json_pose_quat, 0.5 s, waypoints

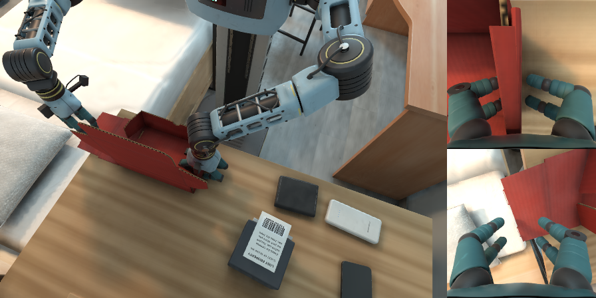R 520 -294 46, 4 13 -99, 25 96 14, 52, tips 18 -34 131, 19 34 131, -19 33 131, -19 -34 131. L 501 81 0, 0 -1 -100, 0 100 -1, 16, tips 19 14 110, 19 -19 113, -19 -19 113, -19 13 109. Base. Camera 759 211 699, -44 -13 -89, -36 93 4
{"right": {"position": [0.520, -0.294, 0.046], "rotation": [0.009, 0.129, 0.989, 0.069], "gripper": 0.052, "thumb": [0.018, -0.034, 0.131], "index": [0.019, 0.034, 0.131], "middle": [-0.019, 0.033, 0.131], "ring": [-0.019, -0.034, 0.131]}, "left": {"position": [0.501, 0.081, 0.000], "rotation": [0.001, -0.002, 1.000, -0.007], "gripper": 0.016, "thumb": [0.019, 0.014, 0.110], "index": [0.019, -0.019, 0.113], "middle": [-0.019, -0.019, 0.113], "ring": [-0.019, 0.013, 0.109]}, "base": [0.000, 0.000, 0.000]}

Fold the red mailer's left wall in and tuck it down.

{"right": {"position": [0.520, -0.255, 0.047], "middle": [-0.019, 0.033, 0.130]}, "left": {"position": [0.499, 0.115, -0.004], "rotation": [0.001, -0.002, 1.000, -0.002], "gripper": 0.024, "thumb": [0.019, 0.013, 0.109], "index": [0.019, -0.025, 0.116], "ring": [-0.019, 0.013, 0.110]}, "base": [0.000, 0.000, -0.001]}
